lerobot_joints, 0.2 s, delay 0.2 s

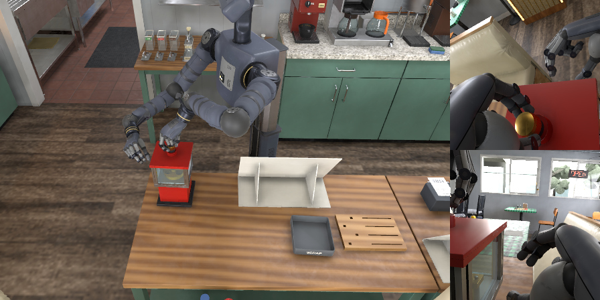R joints 34 15 -39 69 109 -53 -47, 546 55 982, -23 75 -62, 57 62 53, 41, tips 15 19 124, 24 75 125, 6 75 125, -10 40 66, -21 39 60. L joints 101 43 -112 134 48 -79 102, 445 131 1076, 0 0 -100, -100 -5 0, 25, tips 16 -27 124, 24 -68 125, 6 -67 125, -10 -40 58, -21 -40 53. Torso joints 815. Base. Camera 759 1207 2000, -35 -67 -65, -89 46 1
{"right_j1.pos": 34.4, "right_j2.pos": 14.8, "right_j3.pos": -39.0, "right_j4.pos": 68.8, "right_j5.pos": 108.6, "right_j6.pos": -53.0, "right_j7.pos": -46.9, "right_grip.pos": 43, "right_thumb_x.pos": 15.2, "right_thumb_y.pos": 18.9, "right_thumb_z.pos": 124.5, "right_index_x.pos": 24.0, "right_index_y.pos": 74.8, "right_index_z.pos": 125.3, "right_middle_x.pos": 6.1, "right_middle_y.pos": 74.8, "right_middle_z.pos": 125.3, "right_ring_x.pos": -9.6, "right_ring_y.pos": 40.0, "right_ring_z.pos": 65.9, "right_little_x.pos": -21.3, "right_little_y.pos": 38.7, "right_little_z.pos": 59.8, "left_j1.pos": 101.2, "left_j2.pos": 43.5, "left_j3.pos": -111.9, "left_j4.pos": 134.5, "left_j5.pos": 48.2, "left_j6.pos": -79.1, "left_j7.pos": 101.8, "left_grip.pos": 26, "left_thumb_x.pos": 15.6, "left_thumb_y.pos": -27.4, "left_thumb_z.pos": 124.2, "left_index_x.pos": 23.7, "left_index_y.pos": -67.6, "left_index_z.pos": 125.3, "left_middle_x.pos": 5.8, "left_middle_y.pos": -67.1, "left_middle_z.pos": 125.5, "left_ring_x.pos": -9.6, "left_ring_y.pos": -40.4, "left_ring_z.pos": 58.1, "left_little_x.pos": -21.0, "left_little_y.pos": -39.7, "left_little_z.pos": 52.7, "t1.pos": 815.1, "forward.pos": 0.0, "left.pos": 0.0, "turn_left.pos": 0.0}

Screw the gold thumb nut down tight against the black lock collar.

{"right_j1.pos": 34.3, "right_j2.pos": 14.9, "right_j3.pos": -39.0, "right_j4.pos": 69.1, "right_j5.pos": 108.6, "right_j6.pos": -52.9, "right_j7.pos": -46.8, "right_grip.pos": 43, "right_thumb_x.pos": 15.2, "right_thumb_y.pos": 18.5, "right_thumb_z.pos": 124.4, "right_index_x.pos": 24.0, "right_index_y.pos": 75.3, "right_index_z.pos": 125.3, "right_middle_x.pos": 6.1, "right_middle_y.pos": 75.3, "right_middle_z.pos": 125.3, "right_ring_x.pos": -9.6, "right_ring_y.pos": 39.9, "right_ring_z.pos": 65.8, "right_little_x.pos": -21.3, "right_little_y.pos": 38.6, "right_little_z.pos": 59.8, "left_j1.pos": 103.4, "left_j2.pos": 49.6, "left_j3.pos": -114.4, "left_j4.pos": 134.4, "left_j5.pos": 48.0, "left_j6.pos": -64.8, "left_j7.pos": 83.1, "left_grip.pos": 10, "left_thumb_x.pos": 15.4, "left_thumb_y.pos": -36.5, "left_thumb_z.pos": 122.0, "left_index_x.pos": 22.8, "left_index_y.pos": -61.6, "left_index_z.pos": 123.8, "left_middle_x.pos": 5.9, "left_middle_y.pos": -62.2, "left_middle_z.pos": 124.0, "left_ring_x.pos": -10.5, "left_ring_y.pos": -41.9, "left_ring_z.pos": 56.2, "left_little_x.pos": -20.8, "left_little_y.pos": -40.5, "left_little_z.pos": 51.3, "t1.pos": 814.9, "forward.pos": 0.1, "left.pos": 0.0, "turn_left.pos": 0.0}
